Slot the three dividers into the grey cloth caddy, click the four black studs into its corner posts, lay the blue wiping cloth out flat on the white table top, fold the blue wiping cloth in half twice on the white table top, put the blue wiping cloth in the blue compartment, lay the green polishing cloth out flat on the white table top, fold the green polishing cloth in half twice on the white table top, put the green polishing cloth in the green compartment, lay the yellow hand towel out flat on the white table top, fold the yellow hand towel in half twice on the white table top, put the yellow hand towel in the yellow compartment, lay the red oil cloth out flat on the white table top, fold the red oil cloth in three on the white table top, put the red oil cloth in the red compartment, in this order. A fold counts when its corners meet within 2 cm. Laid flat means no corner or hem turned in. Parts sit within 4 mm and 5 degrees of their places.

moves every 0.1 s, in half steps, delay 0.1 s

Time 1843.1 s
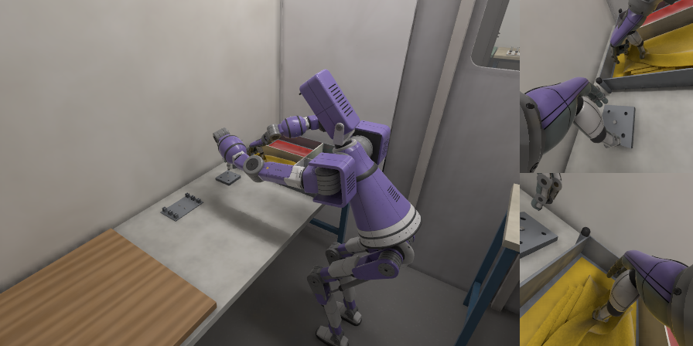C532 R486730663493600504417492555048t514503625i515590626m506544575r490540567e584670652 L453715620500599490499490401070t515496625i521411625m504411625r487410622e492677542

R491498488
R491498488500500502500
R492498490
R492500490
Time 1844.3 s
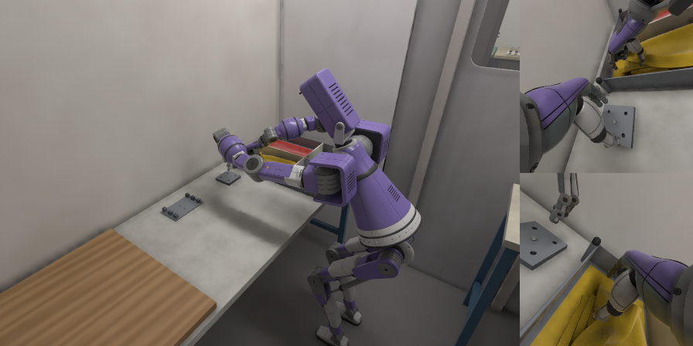C532 R482730657492599506417490555048t515503625i515590626m506544575r490540567e580670650 L453715620500599490499490401070t515496625i521411625m504411625r487410622e492677542

hold
R500500500t500502500i500499500 Le496508499
R500494500498498498500t500505500i500496500m500500499r500500499
R502488500497498497500t500501500i500499500
R500476500497496495500t500502500i500498500
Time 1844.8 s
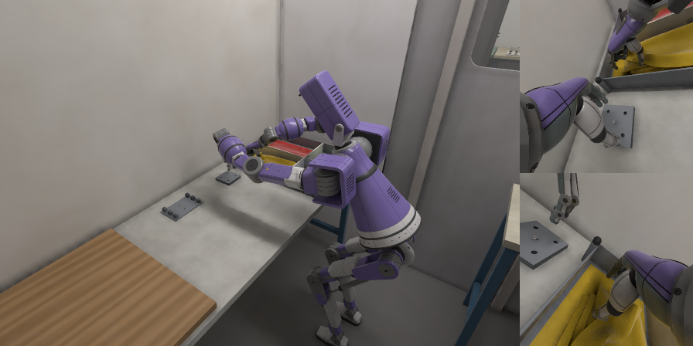C532 R482729657492600505416491554044t515506625i515587626m506544574r490540566e580671651 L453716620500599490499490401070t515496625i521411625m504411625r487410622e491678541

R502478500494494491500t500509500i500492500m500500498r500500498
R503474503493492489500t500504500i500497500m500500501r500500501
R506474507493490487500i500498500m500500501r500500501
R507480511493484487500t500509499i500491499m500500499r500500499
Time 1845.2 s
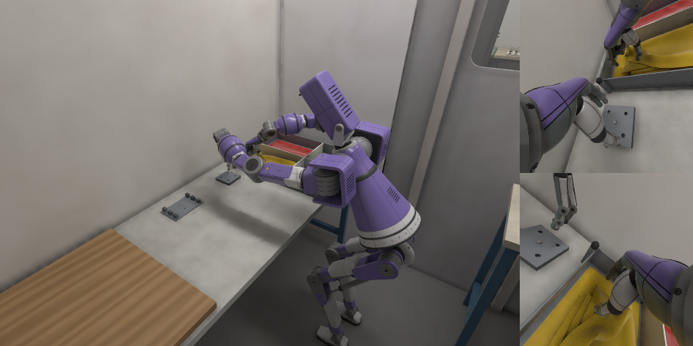C532 R483724657499600501413499550037t515511625i515583626m506544574r490540565e580668650 L453715620500599490499490401070t515496625i521411625m504411625r487410622e491677542

R507484515495478487500t500503500i500496500m501500500r500500501
R508488519495476487500t500503500i500496500m500500501r500500501
R508488519495478487500t500501500i500497500m500500501r500500501
R509492514495480489500t501509499i501490499m500500498r500500498
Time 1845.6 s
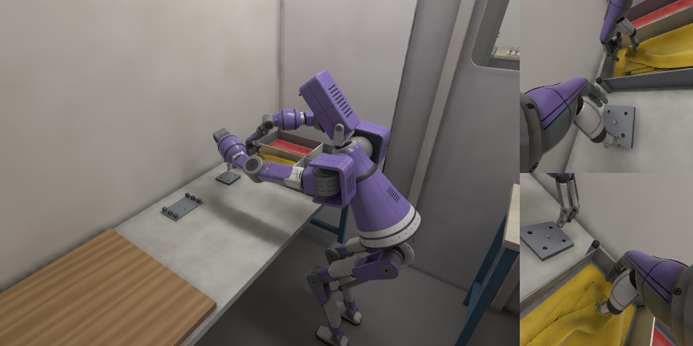C532 R485721661509600497407510536030t515515624i515578626m506544574r490540566e578666649 L453715620500599490499490401070t515496625i521411625m504411625r487410622e491677542

R508494508496486493500t500503500i500497500m500500499r500500499
R505498503497492497500t500505499i500494499
R502500502t499499500i499503500m500500501r500500501
Rm500500501
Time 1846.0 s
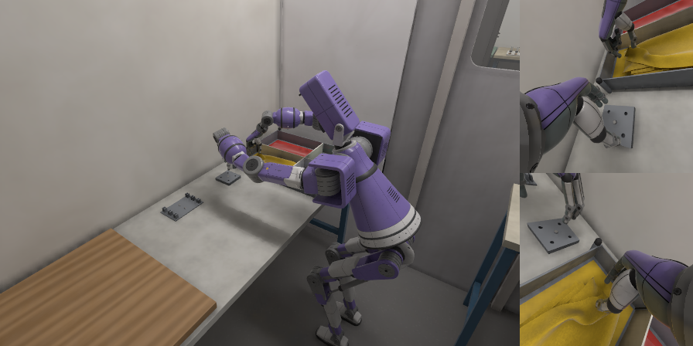C532 R486719662514599495405515526021t515521624i515570625m506543573r490540565e577666649 L453715620500599490499490401070t515496625i521411625m504411625r487410622e491678542

hold
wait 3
R500500502
hold
hold
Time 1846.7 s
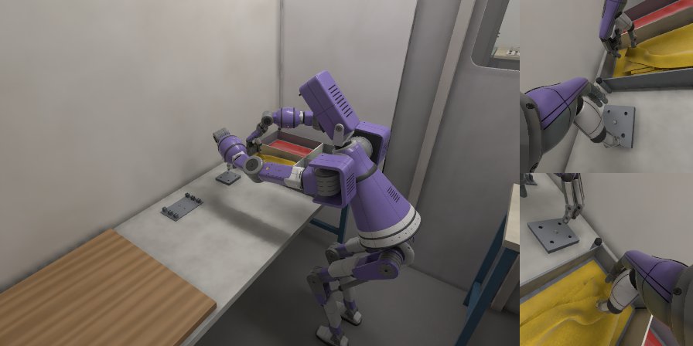C532 R487720662514599496405515527024t515520624i515574625m506543574r490540566e577666649 L453715620500599490499490401070t515496625i521411625m504411625r487410622e491677542

hold
R499506504500506498500
R498512509499510496500t500502500i500498500
R496518511499514496500t501504500i501496500
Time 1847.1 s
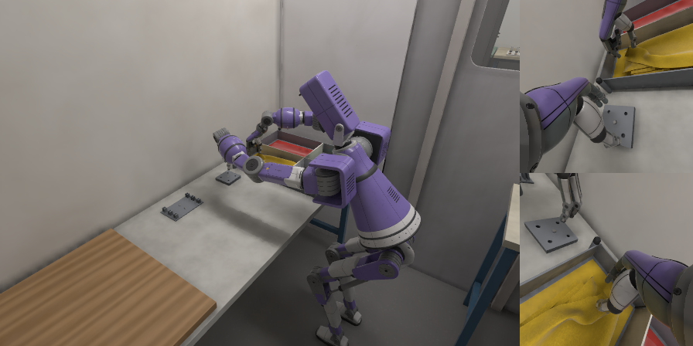C532 R486720663515599495406516529024t515520624i515574625m506543574r490540566e576667648 L453715620500599490499490401070t515496625i521411625m504411625r487410622e491677542

R497524513499518496500t500501500i500499500e481500490
R497524513499518496500t500502500i500498500
R497522513499516496500t501509498i501491498m500500498r500500498
R500520508502510500500t500501500i500498500m499500500r500501500
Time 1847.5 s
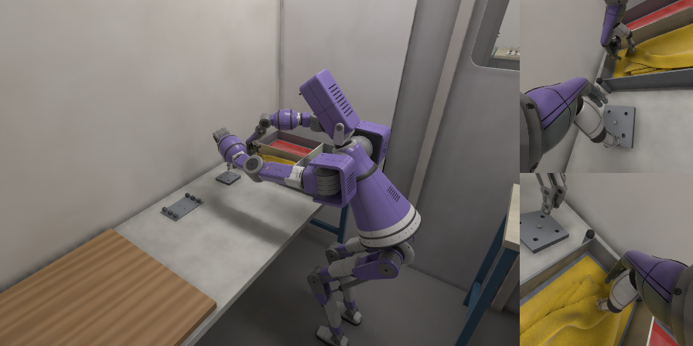C532 R486725666518598492411519540020t515523624i515571625m506543574r490540566e573667646 L453715620500599490499490401070t515496625i521411625m504411625r487410622e492677542

R499514504503504503500t500506499i500494499m500500498r500500498
R502514502503500505500t499496501i499504501m500500501r500500501
R502516500503500505500i499502501m500500501
R500516500501500506500i500504501
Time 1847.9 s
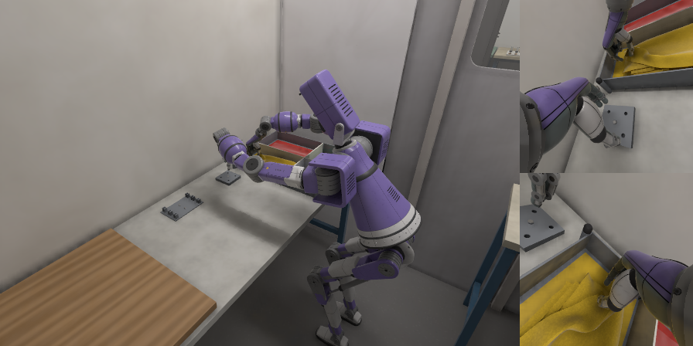C532 R486729666515599493411517543014t515526624i515568625m506543573r490540565e573669646 L453715620500599490499490401070t515496625i521411625m504411625r487410622e492677542

R500514500501500506500i500501500
R500510500
R500506500503500503500
R498504500
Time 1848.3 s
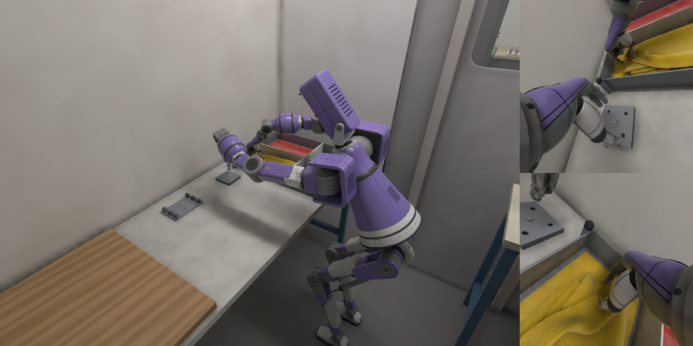C532 R486731667512599494411513544018t515524624i515570625m506543574r490540566e575671648 L453715620500599490499490401070t515496625i521411625m504411625r487410622e492677542

R500502500500500500500
R500500500
hold
hold
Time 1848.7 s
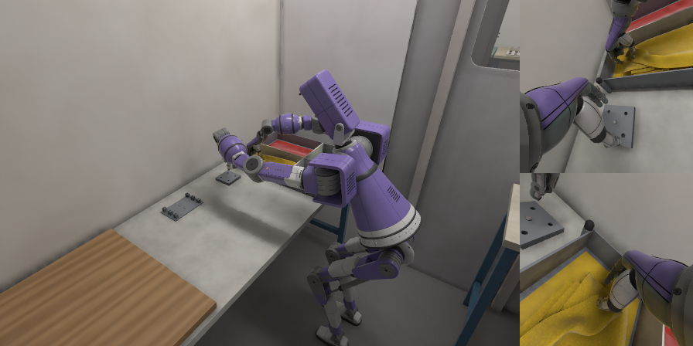C532 R486732667511599495411513544018t515524624i515570625m506543574r490540566e575671648 L453715620500599490499490401070t515496625i521411625m504411625r487410622e492677542

R502500500500502500500t500501500i500499500
R502502500500504500500t500504500i500497500
R504502499500506500500t500501500i500499500
R505504497500506500500t500502500i500499500
R507502496500506502500t501508498i501492498m500500499r500500499
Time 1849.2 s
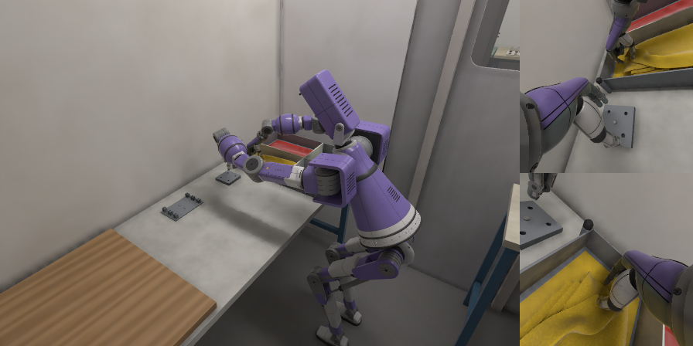C532 R486732666511599494412513546015t515526624i515568625m506543574r490540566e576671648 L453715620500599490499490401070t515496625i521411625m504411625r487410622e492677542

R508500498503506505500t500503500i499496500m500500501r500500501
R508498498506504509500t500502501m500500501
R506498499507502513500t499500501i499499501r500500501
R505498497510500516500t499502501i500496501
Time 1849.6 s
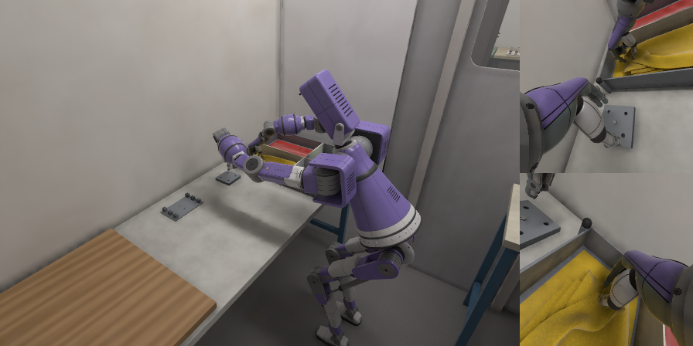C532 R487732666507600496414508550009t515530624i515564625m506543574r490540566e579670650 L453715620500599490499490401070t515496625i521411625m504411625r487410622e492677542

R505498497510500518500t500503499i501495499r500500499e532496515
R507498496510500518500t501513497i502487496m500500497r500500497
R505496497510500518500t502521493i504480492
R503498497507500515500m500500497r500500497
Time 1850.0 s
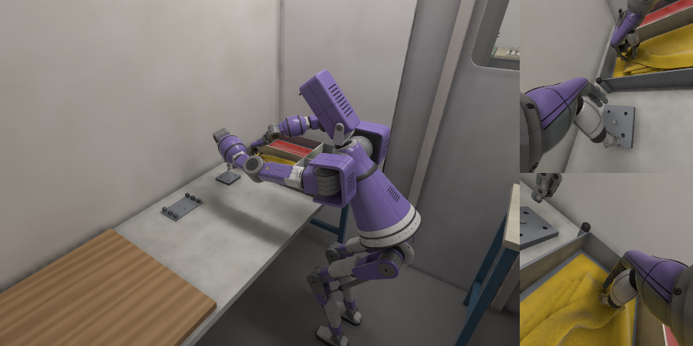C532 R488731666494600504414493550001t515534623i516558624m506543574r490540565e586670653 L453715620500599490499490401070t515496625i521411625m504411625r487410622e492677542

R502498498504500509500t501515494m500500497r500500497
R502500498t501513495i501488495m500500497r500500497
R502500498500498502500t500511496i500489496m500500497r500500497
R500500500t500510497i500491497m500500497r500500497
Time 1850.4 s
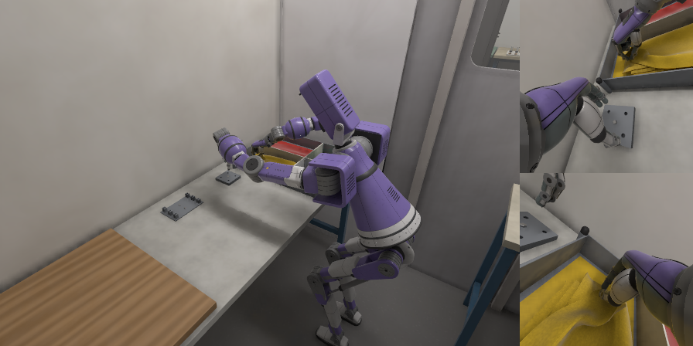C532 R488731665486599508415484550000t517539623i518554623m506543570r490540561e590671655 L453715620500599490499490401070t515496625i521411625m504411625r487410622e492677542

R500500500500500500500t500508498i501492498m500500497
Rt500506499i501495499m500500497r500501497
Rt500504499i500497499m500500497
Rt500505499i500496499m500501498r500501499
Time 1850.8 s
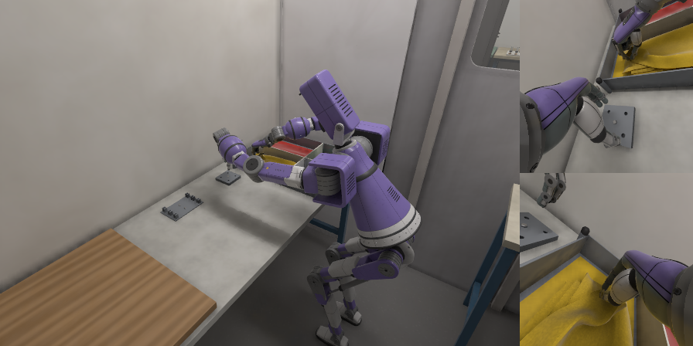C532 R489731665486599508414484549000t516538624i517554624m506544566r490541558e590671655 L453715620500599490499490401070t515496625i521411625m504411625r487410622e492677542

Rt500507498i501494498m500501498r500502499
Rt500509497i501492497
Rt502515494i503486494r500501500
Rt502519492i503482492
hold
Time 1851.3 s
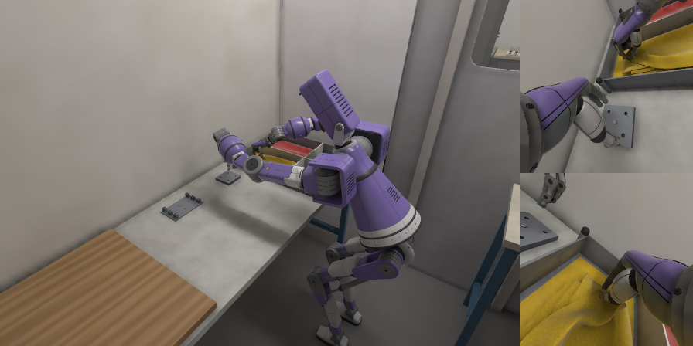C532 R489731665486599508414484549000t516539624i518554624m506545563r490543556e590671655 L453715620500599490499490401070t515496625i521411625m504411625r487410622e492677542

Rr500500499
R500500502t503513495i496490495
Ri496494497
Rt502490506i494509505m500499511r500497510
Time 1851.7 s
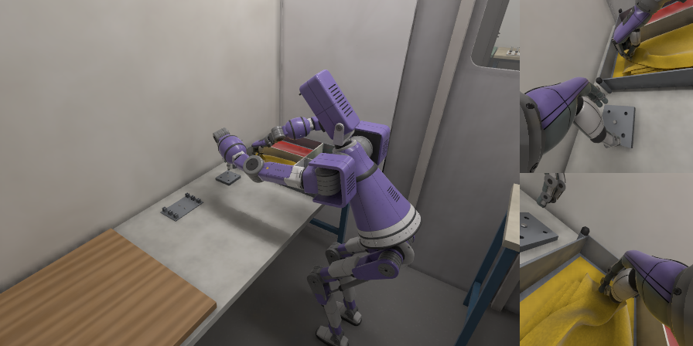C532 R489731665486599508414484549000t512551619i522544621m506545563r490543556e590671655 L453715620500599490499490401070t515496625i521411625m504411625r487410622e492677542

Rt504491505i496507504
Rt505494504i497505503
Rt507501501i499499500m500500502r500500502
R500498500t508509497i501491496m500500497r500501498
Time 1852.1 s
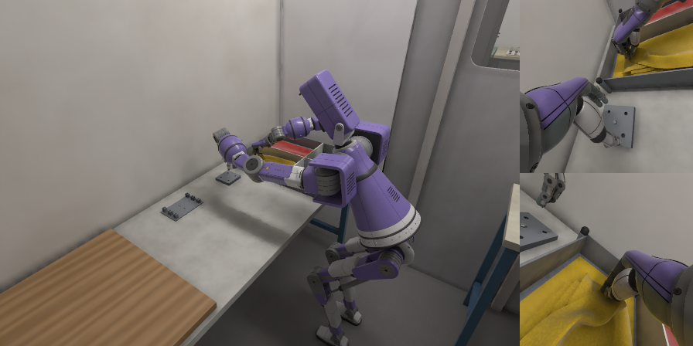C532 R489731665486599508414484549000t508547622i518547624m506543574r490540566e590671655 L453715620500599490499490401070t515496625i521411625m504411625r487410622e492677542

R500494500500500498500t509516493i503485492r500500497
R498490498497500497500m500500497r500500497
R498488498497500495500t509514494m500500497r500500497
R498488498497500495500m500500497r500500497
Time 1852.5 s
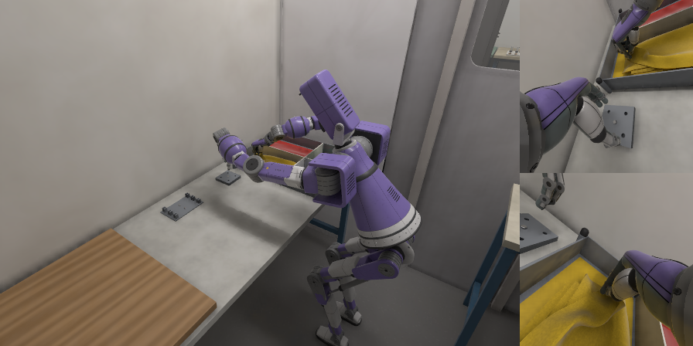C532 R488729665488599507414486550000t508550621i518544622m506544571r490540562e590671655 L453715620500599490499490401070t515496625i521411625m504411625r487410622e492677542

R498486500497500495500m500500497r500500497
R498490500m500500497r500501497
R498494500500502498500m500500497r500501497
Rm500500497
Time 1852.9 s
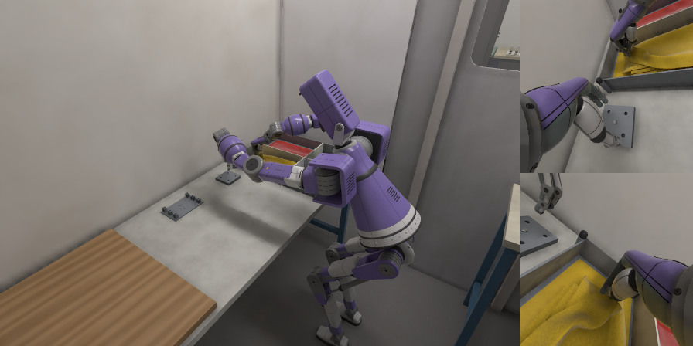C532 R488727665491599505414490550000t508550621i518543622m506544568r490541559e588669654 L453715620500599490499490401070t515496625i521411625m504411625r487410622e492677542

Rm500500497r500501498
Rm500500497
Rm500500497r500501499
R500498500t509512495
R500490500500500498500t509505499i501495498m500499501r500500502
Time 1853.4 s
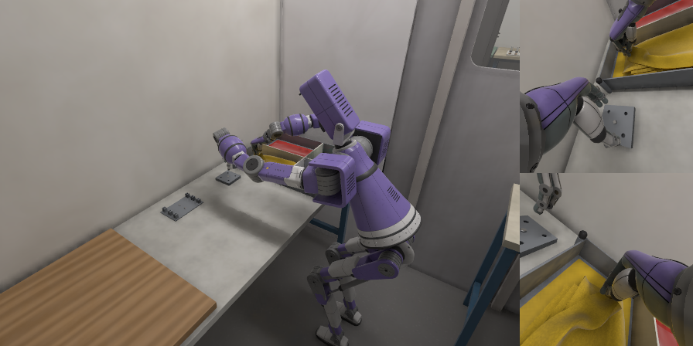C532 R488727665491599505414490550000t508550620i518543622m506545564r490542556e588669654 L453715620500599490499490401070t515496625i521411625m504411625r487410622e492677542

R502482502497502497500t508495502i499506502m500497505r500498506
R502474502497504497500t506483504i497517503m500497507r500498508
R505470503497506495500t507489504i498511503m500500508r500498507
R513474505497510495500t507485503i498515503m500501505r500500505e500476500
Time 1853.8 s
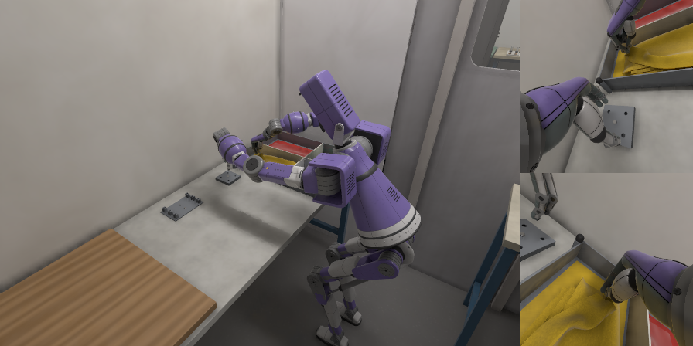C532 R489722665494600504415493552000t508546621i518547622m506542570r490540563e588667654 L453715620500599490499490401070t515496625i521411625m504411625r487410622e492677542

R521478512497516495500t506492502i498508502m500500502
R531488518497520495500t502491500i499509500m500500501r500500501
R535498521497520497500t500498500i499502500
R538506522497520497500t500494500i499507500
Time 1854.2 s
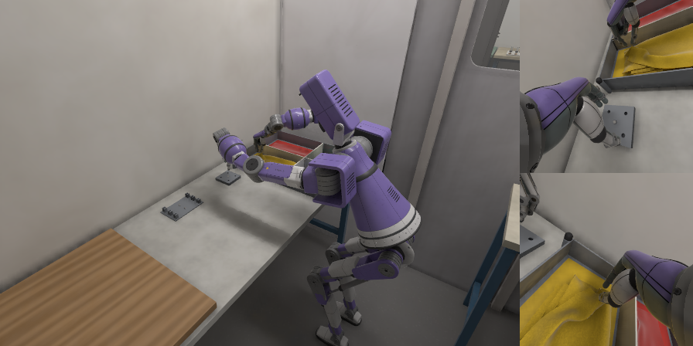C532 R494719668498600502422497562005t515532624i515561625m506543574r490540566e589663654 L453715620500599490499490401070t515496625i521411625m504411625r487410622e492677542

R540506522497520497500t500498500i500502500
R533504517497518497500t500492500i500508500
R521502514500512498500t500489500i500511500
R510502508500506498500t500486500i499514500
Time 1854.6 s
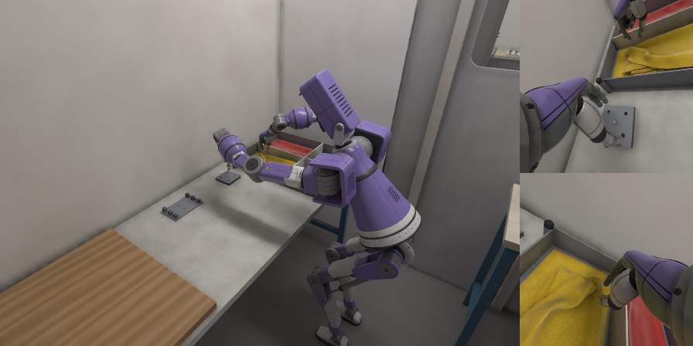C532 R502720672500600500431500573014t515527624i515567625m506543574r490540566e594663656 L453715620500599490499490401070t515496625i521411625m504411625r487410622e492677542

hold
Ri500505500
hold
hold
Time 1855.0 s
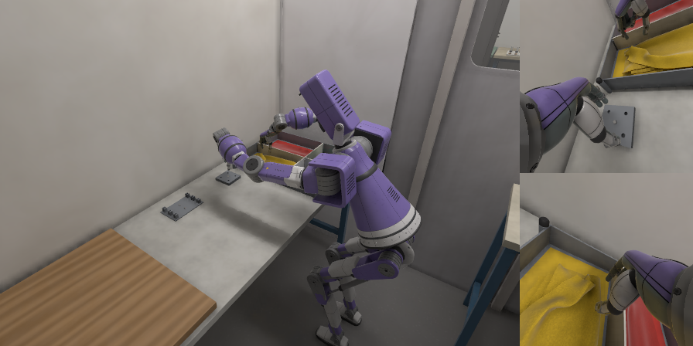C532 R502720673500600500433500574032t515515624i515579625m506543574r490540566e595663656 L453715620500599490499490401070t515496625i521411625m504411625r487410622e492677542

Rt500501500i500499500
R500504498500504500500t501500500
R497508497500510500500t500501500
R499514494500518500500
R501518494502522502500i500499500
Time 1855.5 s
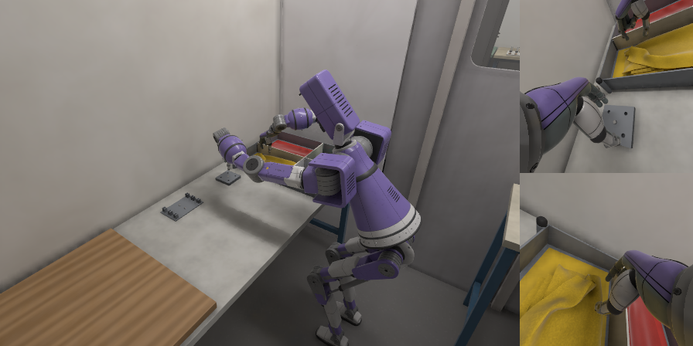C532 R502721672500600500436500577031t515515624i515578626m506543574r490540566e594663656 L453715620500599490499490401070t515496625i521411625m504411625r487410622e492677542

R499520494502522502500t500505500i500495500r500500499e480502494
R497520495500520500500t500501500i500499500r500501500
R497518497500514500500r500501500
R497522497500506500500r500500501
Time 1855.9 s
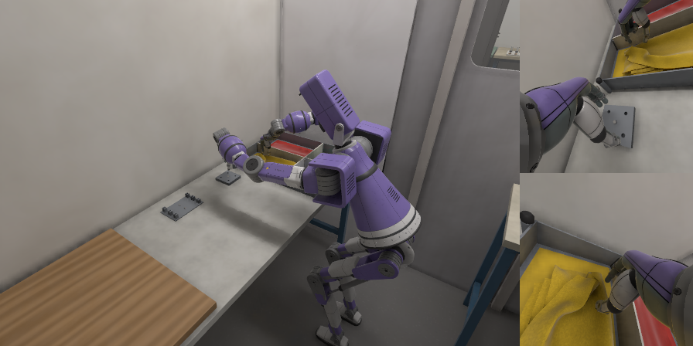C532 R502725671500600500449500586027t515518624i515576626m506543574r490541566e590664655 L453715620500599490499490401070t515496625i521411625m504411625r487410622e492677542

R500522498500502500500
R499520496
R497512495
R492506493500498500500t500501500i500499500
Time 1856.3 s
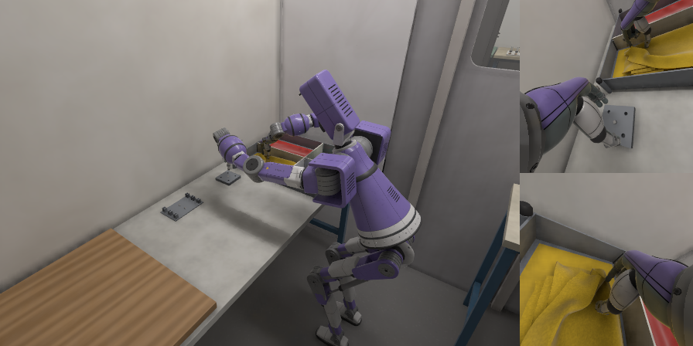C532 R501730670500600500451500587029t515517624i515577626m506543574r490540567e589667654 L453715620500599490499490401070t515496625i521411625m504411625r487410622e492677542

R490502490500496500500
R489500488500496500500
R492498490500496500500
R492498490500496500500t500501500i500499500
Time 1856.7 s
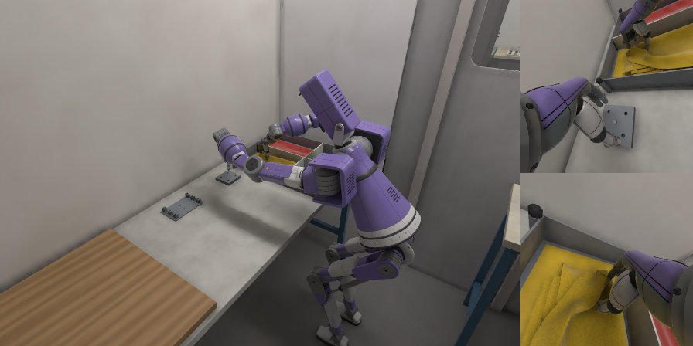C532 R499730668500600500449500586027t515517624i515576626m506543574r490540567e587667654 L453715620500599490499490401070t515496625i521411625m504411625r487410622e492677542

R491500488500496500500
R491502488500496500500i500499500
R491500488500496500500
R492500490500496500500
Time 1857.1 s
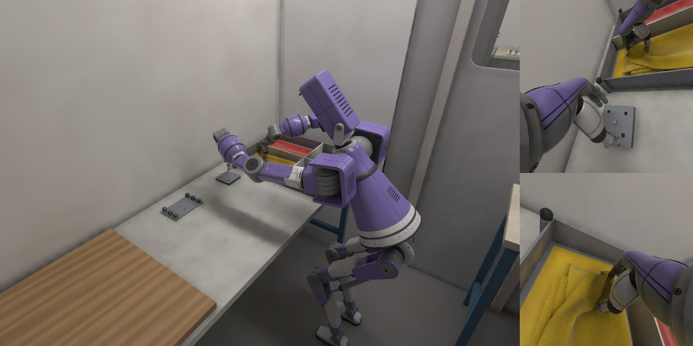C532 R497730666500600500446500584026t515518624i515576626m506543574r490540567e586667653 L453715620500599490499490401070t515496625i521411625m504411625r487410622e492677542

R492500492500496500500
R494500493
hold
hold
